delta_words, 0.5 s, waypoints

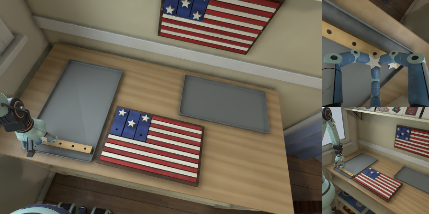R -389 762 229, 0 100 0, -98 0 19, 20, tips 0 -20 132, 15 9 131, -14 8 132. Base. Camera 1647, 9 88 46, 99 -10 0

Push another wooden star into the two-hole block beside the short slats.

R right 197 up 13 away 22 tipnear 1 cw 10 tipright 2 close 4t500504498i501497500m500497500 B500500500
